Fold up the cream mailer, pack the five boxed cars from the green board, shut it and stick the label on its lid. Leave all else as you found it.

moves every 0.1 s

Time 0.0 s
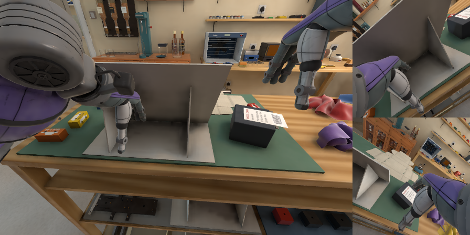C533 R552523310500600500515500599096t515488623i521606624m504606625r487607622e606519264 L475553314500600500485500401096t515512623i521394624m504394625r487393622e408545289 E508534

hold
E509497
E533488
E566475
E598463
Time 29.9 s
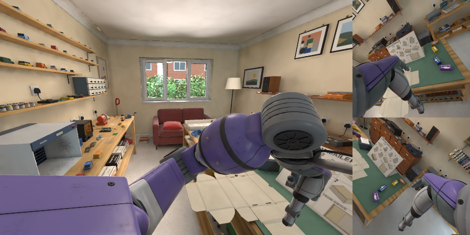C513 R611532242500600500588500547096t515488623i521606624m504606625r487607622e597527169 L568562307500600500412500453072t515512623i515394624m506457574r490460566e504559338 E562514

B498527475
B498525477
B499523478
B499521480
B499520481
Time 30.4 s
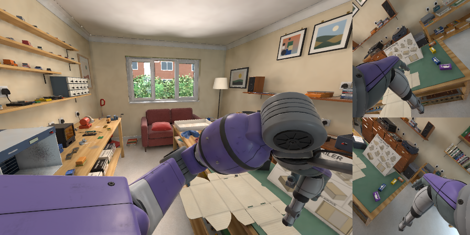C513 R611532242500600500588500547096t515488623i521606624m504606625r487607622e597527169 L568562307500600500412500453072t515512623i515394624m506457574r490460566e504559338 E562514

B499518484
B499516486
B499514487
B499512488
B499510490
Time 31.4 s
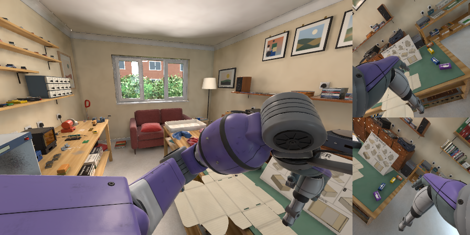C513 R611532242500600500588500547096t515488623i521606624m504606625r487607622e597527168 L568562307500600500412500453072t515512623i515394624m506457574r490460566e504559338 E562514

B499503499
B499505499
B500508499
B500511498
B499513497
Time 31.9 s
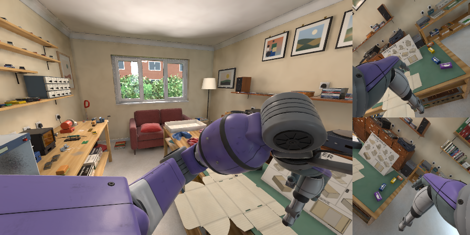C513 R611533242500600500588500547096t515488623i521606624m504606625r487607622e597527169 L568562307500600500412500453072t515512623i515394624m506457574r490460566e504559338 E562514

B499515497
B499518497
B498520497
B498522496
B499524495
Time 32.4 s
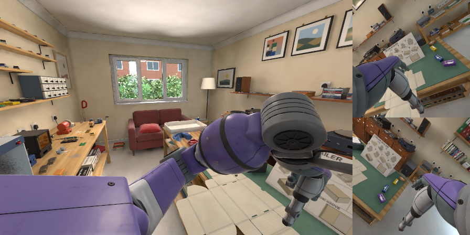C513 R611533242500600500588500547096t515488623i521606624m504606625r487607622e597527169 L568562307500600500412500453072t515512623i515394624m506457574r490460566e504559338 E562514

B499526495
B498528495
B498530495
B498532494
B498534494
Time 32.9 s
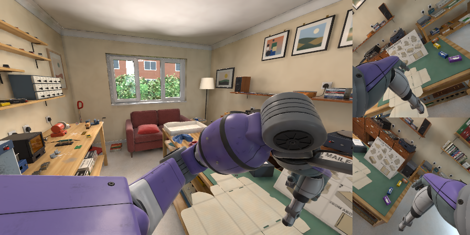C513 R611532242500600500588500547096t515488623i521606624m504606625r487607622e597527169 L568562307500600500412500453072t515512623i515394624m506457574r490460566e504559338 E562514

B498535493
B497535493
B497536493
B498538493
B498539493
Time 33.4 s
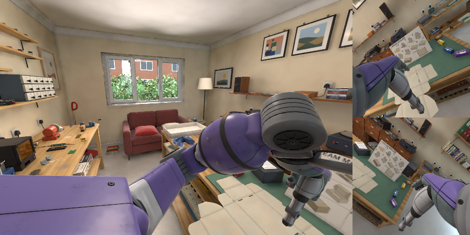C513 R611532242500600500588500547096t515488623i521606624m504606625r487607622e597527169 L568562307500600500412500453072t515512623i515394624m506457574r490460566e504559338 E562514

B498539493
B497538493
B497539493
B497539493
B498540493
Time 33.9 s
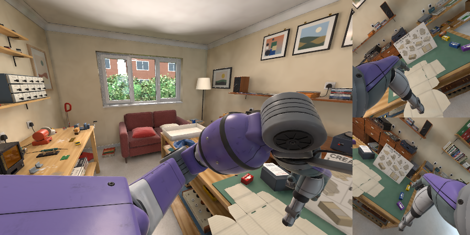C513 R611533242500600500588500547096t515488623i521606624m504606625r487607622e597527169 L568562307500600500412500453072t515512623i515394624m506457574r490460566e504559338 E562514

B498539493
B498539493
B498538493
B497537493
B497535493
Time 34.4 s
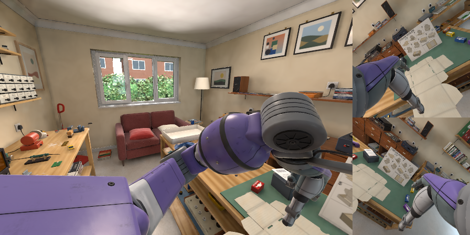C513 R611532242500600500588500547096t515488623i521606624m504606625r487607622e597527168 L568562307500600500412500453072t515512623i515394624m506457574r490460566e504559338 E562514

B498535493
B498533494
B498532494
B498531494
B498528495
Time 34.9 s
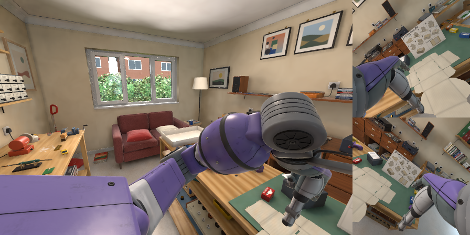C513 R611532242500600500588500547096t515488623i521606624m504606625r487607622e597527168 L568562307500600500412500453072t515512623i515394624m506457574r490460566e504559338 E562514

B498526496
B499524496
B499522496
B499520496
B499519496
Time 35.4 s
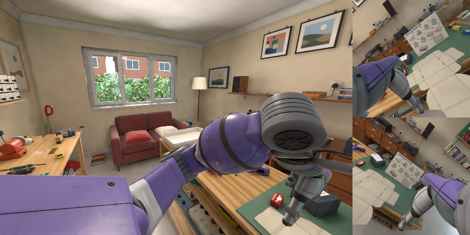C513 R611533242500600500588500547096t515488623i521606624m504606625r487607622e597527168 L568562307500600500412500453072t515512623i515394624m506457574r490460566e504559338 E562514

B499516497
B499513498
B499510498
B499508498
B499505499
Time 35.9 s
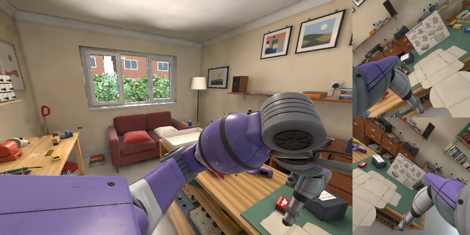C513 R611532242500600500588500547096t515488623i521606624m504606625r487607622e597527169 L568562307500600500412500453072t515512623i515394624m506457574r490460566e504559338 E562514

B500503500
hold
hold
hold
hold
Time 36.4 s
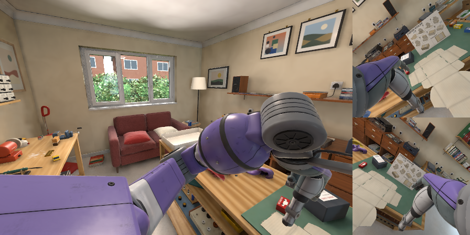C513 R611533242500600500588500547096t515488623i521606624m504606625r487607622e597527169 L568562307500600500412500453072t515512623i515394624m506457574r490460566e504559338 E562514

hold
hold
hold
E493502
E472510
E440521
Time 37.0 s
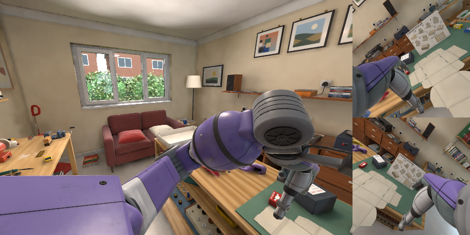C515 R610532249500600500585500553096t515488623i521606624m504606625r487607622e600526175 L563562311500600500415500447072t515512623i515394624m506457574r490460566e497558338 E558515

E407533
E380543
E364548
E360550
E368547
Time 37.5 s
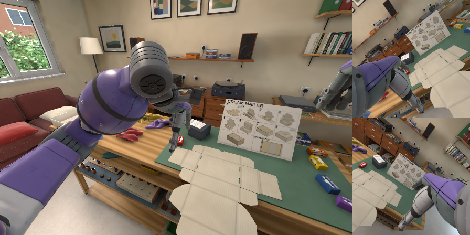C528 R573526311500600500534500594096t515488623i521606624m504606625r487607622e611521247 L498556331500600500466500406072t515512623i515394624m506457574r490460566e429553311 E520529

E390539
E421528
hold
hold
hold
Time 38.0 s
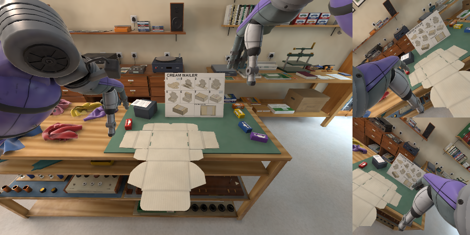C535 R540524331500600500500500600096t515488623i521606624m504606625r487607622e598518284 L463553324500600500500500400072t515512623i515394624m506457574r490460566e405550283 E500536

hold
hold
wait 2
B503500500
B514501500
B529502499
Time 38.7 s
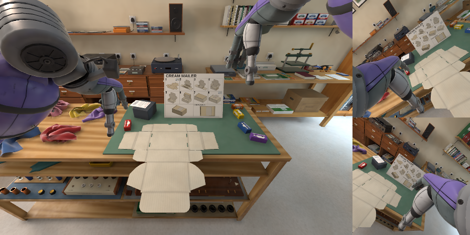C535 R540523331500600501500499600096t515488623i521606624m504606625r487607622e598518284 L463553325500600501500501400072t515512623i515394624m506457574r490460566e405550283 E500536

B541503499
B543503499
B536503499
B519502500
hold
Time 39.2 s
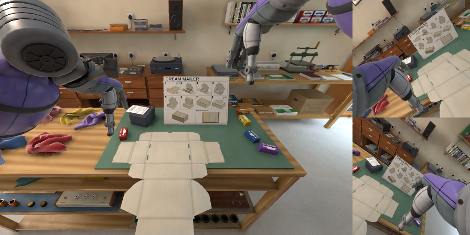C536 R540524331500600499500501600096t515488623i521606624m504606625r487607622e598518282 L463554324500600499500499400072t515512623i515394624m506457574r490460566e405550281 E500536

hold
hold
hold
hold
hold
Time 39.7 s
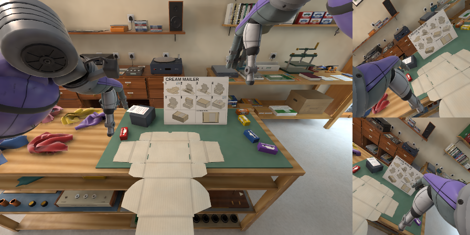C535 R540524331500600500500500600096t515488623i521606624m504606625r487607622e598518284 L463553324500600500500500400072t515512623i515394624m506457574r490460566e405550282 E500536

hold
hold
Ri499500500m500492500r500498500
Ri497500500m500470494r500475500
Ri495500500m501447474r501445484
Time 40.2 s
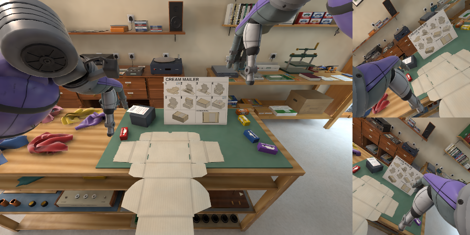C535 R540524331500600500500500600092t515488623i519606624m504584622r487590622e598518284 L463553324500600500500500400072t515512623i515394624m506457574r490460566e405550282 E500536

Ri495500500m502450454r502442458
Rm502471458r502463447
Rr501490465
Rr501499485
Rm500500498r501500495
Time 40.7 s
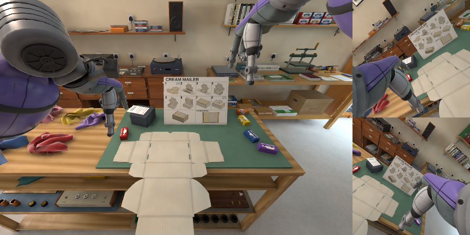C535 R540524331500600500500500600071t515488623i515605624m506543575r490541568e598518284 L463553324500600500500500400072t515512623i515394624m506457574r490460566e405550282 E500536

hold
Rr500500499
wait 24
R499501500
R496504499499498502500
R492508498497497505500
R489511497495496509500
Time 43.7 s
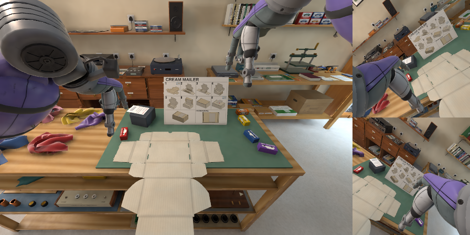C535 R538525331497600498498502600072t515488623i515605624m506544575r490540566e598519284 L463553324500600500500500400072t515512623i515394624m506457574r490460566e405550282 E500536

R485514496493494512500e504511499
R480517494491492515500e505512498
R477517490489492518500e506518498
R474516487487492522500e507522497
R472513484485493526500e507524496
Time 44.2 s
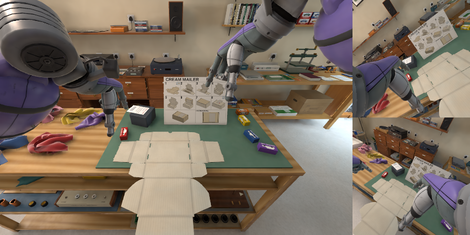C535 R525534325468592477481517597072t515488623i515605624m506544575r490540566e601528283 L463553324500600500500500400072t515512623i515394624m506457574r490460566e405550282 E500536

R472508482483494529500e508526494
R472502481481496532500e509528492
R475494482478498536500e510529489
R482485486475500538500e510529486
R489477492471504540500e510530484
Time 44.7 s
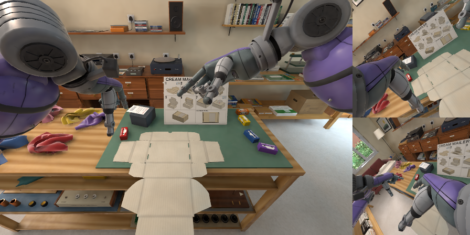C535 R510531315427543447459533585072t515488623i515605624m506544575r490540566e606543279 L463553324500600500500500400072t515512623i515394624m506457574r490460566e405550282 E500536

R499472502468508542500e511531481
R511471514465511543500e511531478
R523474527463514542500e511528475
R535482539458517542500e510526474
R540491545453517541500e508523476
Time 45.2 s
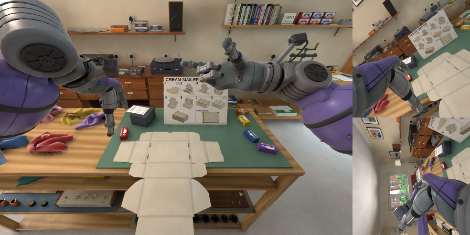C535 R518513326420447472444547568072t515488623i515605624m506544575r490540566e611558267 L463553324500600500500500400072t515512623i515394624m506457574r490460566e405550282 E500536

R534498545445511541500e503519483
R519502537442502541500
R503505526443494540500
R491509517447489538500
R484513511450487536500
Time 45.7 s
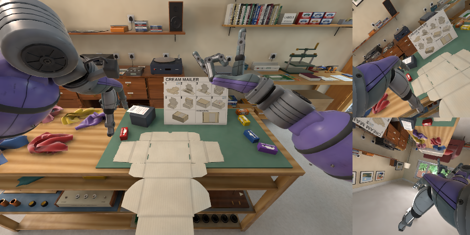C535 R528513347475420555409539515072t515488623i515605624m506544575r490540566e610565264 L463553324500600500500500400072t515512623i515394624m506457574r490460566e405550282 E500536

R482518507451487534500e488509510
R480525507449488535500e488507510
R482535510447492534500e487505512
R486545515445498531500e486504513
R492554517446503525500
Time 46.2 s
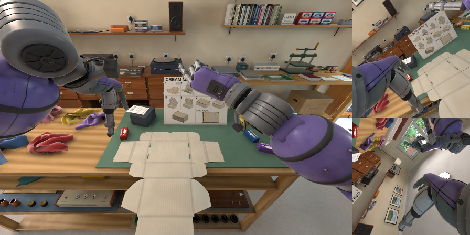C535 R519533354493495600404472492072t515488623i515605624m506544575r490540566e602570270 L463553324500600500500500400072t515512623i515394624m506457574r490460566e405550283 E500536

R497557514449507519500
R498559507451509515500e487500513
R498555499455510511500e488498512
R499551491457511508500e489499511
R504547485460511505500
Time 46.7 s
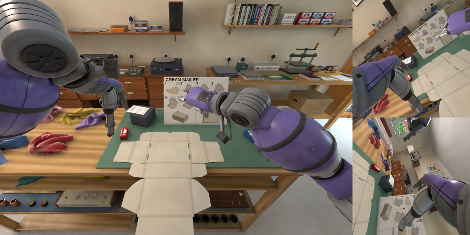C535 R518567355499575566418461542072t515488623i515605624m506544575r490540566e595570277 L463553324500600500500500400072t515512623i515394624m506457574r490460566e405550282 E500536

R512544482463511501500
R523540481466509498500
R533536480470507495500e506498496
R539529480474504494500e509499493
R540523482478502495500e511498492
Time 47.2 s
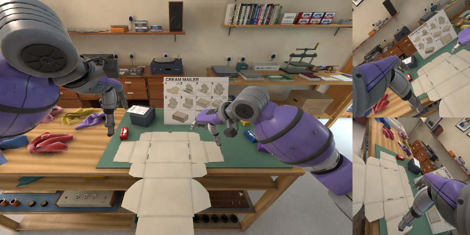C535 R532589342509599511426499568072t515488623i515605624m506544575r490540566e597569276 L463553324500600500500500400072t515512623i515394624m506457574r490460566e405550282 E500536

R537516484483500496500e512497491
R531511486487499497500e510497492
R525508488489499498500
R518505492492499499500
R512502495495500499500
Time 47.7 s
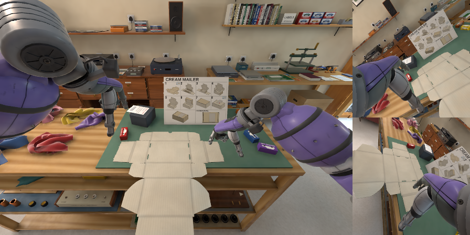C535 R548595334514598487426519564072t515488623i515605624m506544575r490540566e602568271 L463553324500600500500500400072t515512623i515394624m506457574r490460566e405550282 E500536

R505501497498500499500
R502500499
hold
hold
hold
R499515501t500503501i500491502 L517510512499512497500t500497501i500503501e498498499
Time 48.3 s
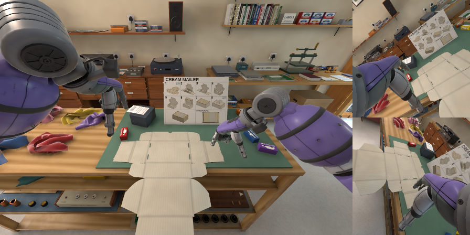C535 R549596333515598485426521564072t515488623i515605624m506544575r490540566e603568271 L463553324500600500500500400072t515512623i515394624m506457574r490460566e405550282 E500536

R499529501t500508502i500486502 L535520524499524493500t500491502i500508502e501502500
R500535500t500511501i500484501 L541525529500528490500t500489501i500511501e507514502
R500532500t500512500i500488500 L542526530502528489500t500488500i500513500e513522503
R500520499t500510500i500496500 L540528530506525488500t500490500i500511500
Rt500511500i500495500 L539530530509523488500t500489500i500512500
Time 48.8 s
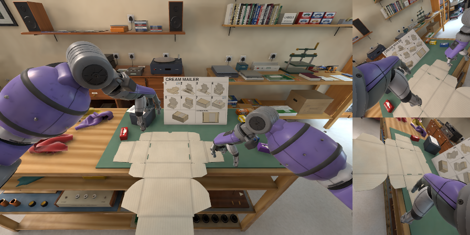C535 R549610333514598485426521564047t515503624i515586625m506544575r490540566e602573267 L484566339516599498454506411048t515497624i515411625m506457574r490460566e410557284 E500536

Rt500505500i500493500m500500499 L536534530511520488500t500487500i500513500
Rt501517499i502479498m500500497r500500498 L533535530513516488500t500489500i500512500
Rt500501500i500500499m500500499r500499500 L530539529515512489500t500490500i500512500
Rt499500500i500506500m500500501r500500501 L527543527516509490500t500491500i500512500
Rt499495500i499510501r500500501 L523547525516505492500t500491500i500512500
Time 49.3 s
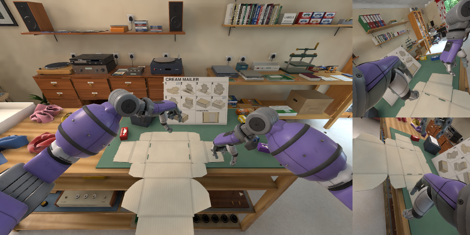C535 R549611333515598485426521564034t515512625i515579625m506544573r490540566e602573267 L503586356536592514435536433022t515481625i515430626m506457574r490460566e421573282 E500536

L519550524517502493500t500490500i500511500
L515553519517498496500t500489500i500506500
L512553514515496499500t500497499
L507533507509497500500t501489497i502513496m500500499r500500499
L502512502t500498500i500502500m500499500r500500501
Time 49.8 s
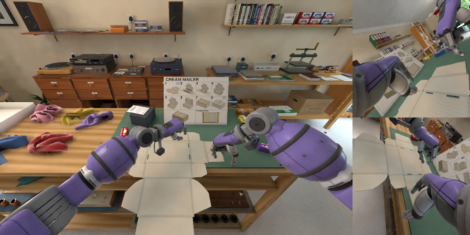C535 R549611333515598485426521564037t515511624i515583626m506544574r490540566e602573267 L510610366541583537438555444004t516468624i516443625m506457574r490460566e430586277 E500536

R500500500 Lt500498501r500500501
Lt499500501m500500501
Lt501488496i502511496m500500499r500500498
Lt500499500i500499500m500501500r500500499
R500508500 L501508499
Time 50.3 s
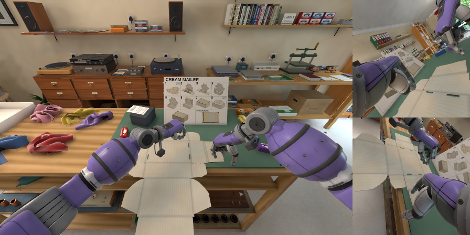C535 R549611333515598485426521564037t515511624i515583626m506544574r490540566e602573267 L510610366541583538439556444000t516461623i517448624m506456574r490460565e430586276 E500536

R501522499 L501521498m500500501r500500501
R501528498 L501527498
R500522499 L500522500
R500515500500500501500 L499515500
R500512499 L499511500
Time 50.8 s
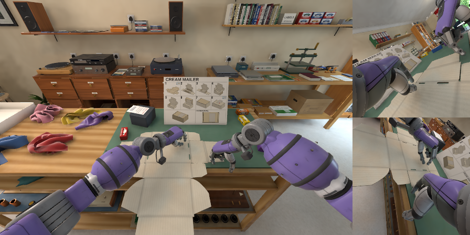C535 R549622333514598484426521564037t515511624i515583626m506544574r490540566e601577265 L510621366541583538439556444001t515465624i516442625m506456575r490460566e432588275 E500536

R500508500500500500500 L500507500
L500503500
Ri500502500
hold
hold
R501503503500500498500 L501502501
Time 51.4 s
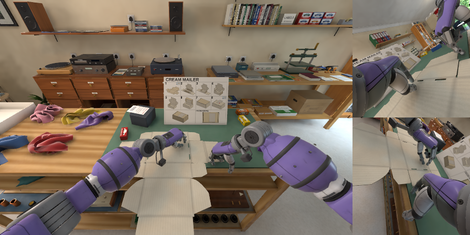C535 R549623333513598485426520564037t515510624i515581625m506544574r490540566e601577264 L510623366541583538439556444000t515464624i516442625m506456575r490460566e432588275 E500536

R501502508501500498500i499503500
R505502514502501497500i499505500 L501502502500501500500t499502501
R509502518503501496500i498506500 L501502503t499503501
R510502522504501495500i498506500 L500502504500501500500
R511502526505502495500i498507500 L499501503501502499500t500504501
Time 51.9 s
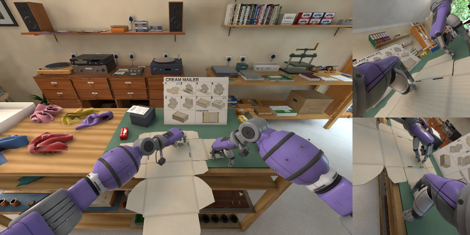C535 R552623342519598491427520566036t515510624i516579625m506544574r490540566e599577268 L510623367542583537438556445000t515462624i516442625m506456575r490460566e433588277 E500536

R509502528505502495500i498508500 L498501502501502499500t500505501
R506502528505501494500i498509500 L497502501500502500500t500505501
R504502527505501494500i498510500 L497502499500502500500
R501503526505500495500i498511500 L496501497500502500500t500506501
R498503523505500495500 L496501495500502500500
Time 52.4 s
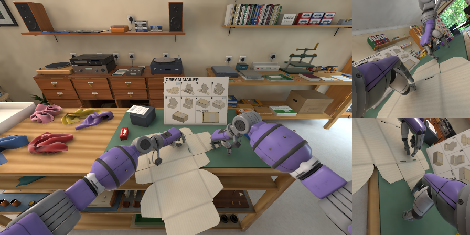C535 R555623356527596499430520568036t515510624i515579625m506544574r490540566e593575275 L509623366544582537436557448000t514464624i516442625m506456575r490460566e432588276 E500536

R496503521505500495500i499512500 L496502495500502500500t501506501
R495503519504500495500 L496502495500502500500t501506502
R495503515504500496500i499514499 L496502496
R497503511 L498502498499501500500
Ri497520499
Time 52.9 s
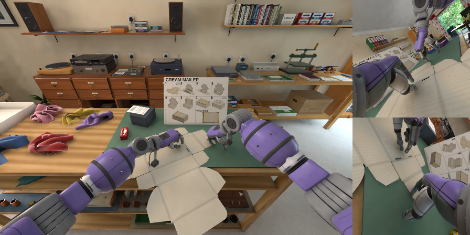C535 R553623363532595505430520569033t515511624i517573625m506544574r490540566e588575279 L507622364545582535435557450000t515464624i516442625m506456575r490460566e430589275 E500536

Ri496523499 L500503501
Ri496525499
Ri495527498
Ri495529498 Lt501506501
Ri495531497
Ri495532497
Ri495533496 Lt501506501
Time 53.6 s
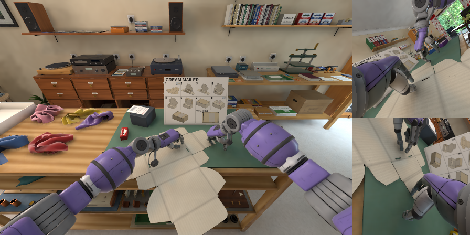C535 R553623362532594505430520569034t515511624i516576625m506544574r490540566e588575280 L507622364545582535435557450001t515465624i516442625m506456575r490460566e430589275 E500536

Ri494534496
Ri494535495 L500501502t501509501i500497500
R500501506i494535494 L499492502t501516501i499491500e492492504
R500498505i495532493 L495484504499499504500t501522500i499486500e485484509
R499494503i498515495 L482483512498497515500t500521499i499483500e483474515
